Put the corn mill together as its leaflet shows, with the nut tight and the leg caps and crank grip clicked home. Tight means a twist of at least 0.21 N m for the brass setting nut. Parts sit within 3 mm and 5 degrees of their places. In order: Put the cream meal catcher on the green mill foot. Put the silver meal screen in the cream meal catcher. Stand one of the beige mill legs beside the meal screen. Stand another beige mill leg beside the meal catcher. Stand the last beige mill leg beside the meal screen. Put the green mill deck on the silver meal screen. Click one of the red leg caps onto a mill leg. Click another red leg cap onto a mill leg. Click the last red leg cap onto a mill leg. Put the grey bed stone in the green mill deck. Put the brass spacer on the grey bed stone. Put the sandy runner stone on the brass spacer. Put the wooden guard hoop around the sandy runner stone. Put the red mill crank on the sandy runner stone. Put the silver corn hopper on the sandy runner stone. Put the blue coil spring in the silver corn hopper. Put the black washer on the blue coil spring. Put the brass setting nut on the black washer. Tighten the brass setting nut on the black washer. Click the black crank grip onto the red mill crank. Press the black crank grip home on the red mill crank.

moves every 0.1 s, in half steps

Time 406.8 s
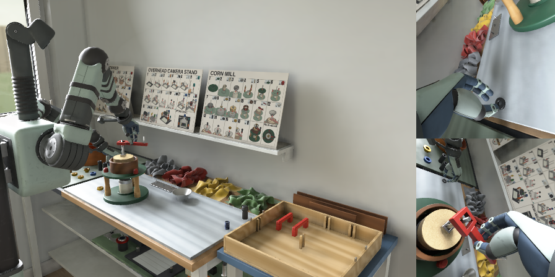C515 R418602621514599499519499598010t512528604i521550605m506551605r492536547e409514538 L378656691500600500400500498016t513475605i520446606m505447606r492466556e309569652

R500508498
R499508496
R499508496
R499508496
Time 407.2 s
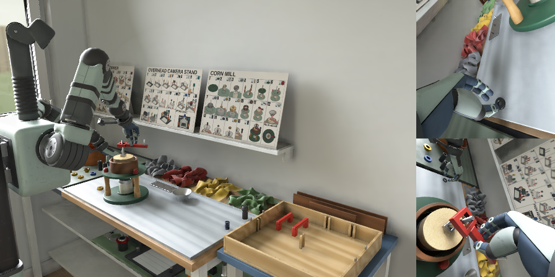C515 R418604621514599499519499598010t512528604i521550605m506551605r492536547e410514539 L378656691500600500400500498016t513475605i520446606m505447606r492466556e309569652

R499508496
R500508498
R502510498
R501510496
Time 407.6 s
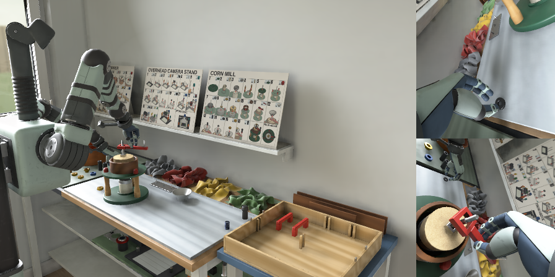C515 R418606621514599499519498598010t512528604i521550605m506551605r492536547e410515541 L378656691501600500400500498016t513475605i520446606m505447606r492466556e309569652

R499510496t504521491
R499510496
R499510496
R499510494
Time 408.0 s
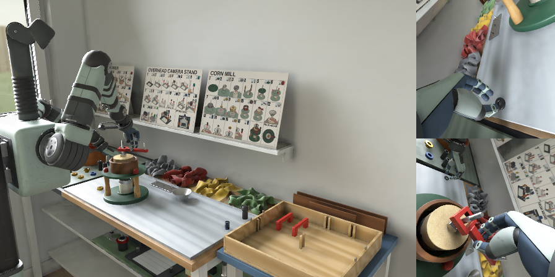C515 R419609621514599499519499598010t514528604i521551605m506551605r492536547e410516542 L378656691500600500400500498016t513475605i520446606m505447606r492466556e309569652

R497508496
R497508496
R499508496
R501506496
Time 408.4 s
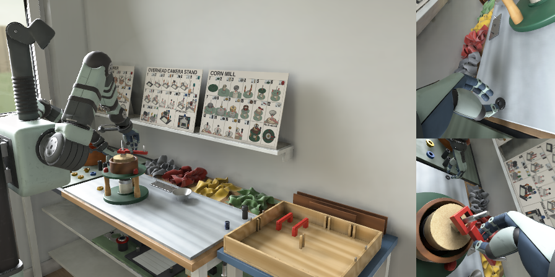C515 R418611621514599499519498598010t514528604i521551605m506551605r492536547e410517543 L378656691500600500400500498016t513475605i520446606m505447606r492466556e309569652

R502504498
hold
R499498496
hold
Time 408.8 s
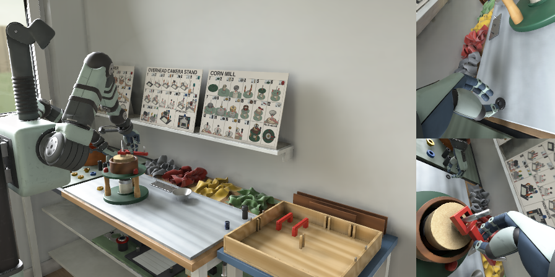C515 R418612621514599499519499598010t514528604i521551605m506551605r492536547e411517544 L378656691500600500400500498016t513475605i520446606m505447606r492466556e309569652

hold
hold
R499498496500498500500
R501498496500496500500
R501498496500496498500t501521491
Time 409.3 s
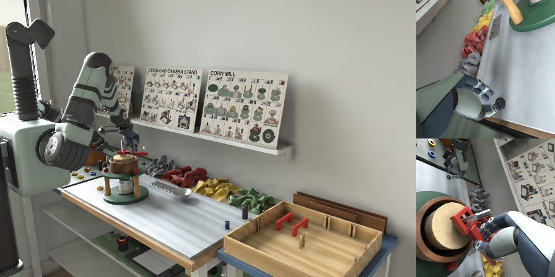C515 R418612621515599499518499598010t514528604i521551605m506551605r492536547e411517544 L378656691501600500400501498016t513475605i520446606m505447606r492466556e309569652

R502496498500496498500
R500496498500494498500
hold
hold
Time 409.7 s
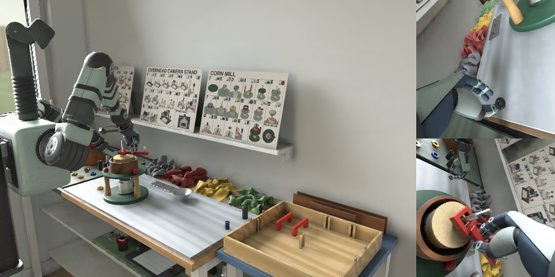C515 R419612621516599499515499599010t513528604i521551605m506551605r492536547e411517543 L378656691500600500400500498016t513475605i520446606m505447606r492466556e309569652

R499498496500498500500
R499500494500500498500
hold
R497500496500500498500
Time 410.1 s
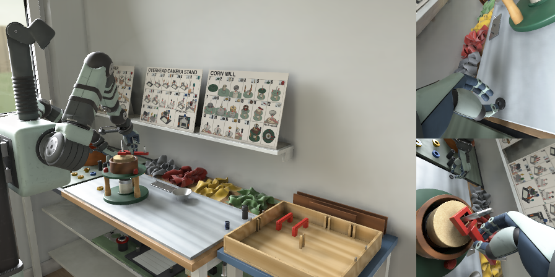C515 R419612621517599499515499599010t513528604i521551605m506551605r492536547e411517544 L378656691500600500400500498016t513475605i520446606m505447606r492466556e309569652

hold
R499502496
hold
R499502496
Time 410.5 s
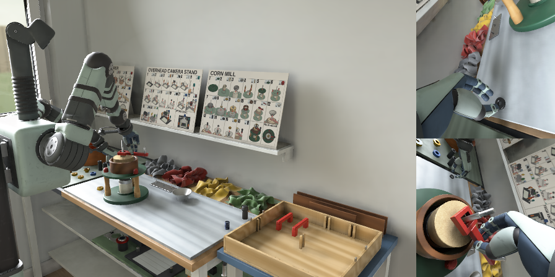C515 R418613621517599498514499599010t513528604i521551605m506551605r492536547e411518544 L378656691500600500400500498016t513475605i520446606m505447606r492466556e309569652

R500502498
R499502496
R499502496
R499504496
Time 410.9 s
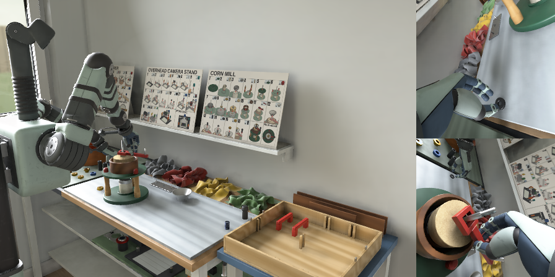C515 R418614621517599498514499599010t513528604i521550605m506551605r492536547e411518545 L378656691500600500400500498016t513475605i520446606m505447606r492466556e309569652

R499504496
R499504496
R499504496
R499504496
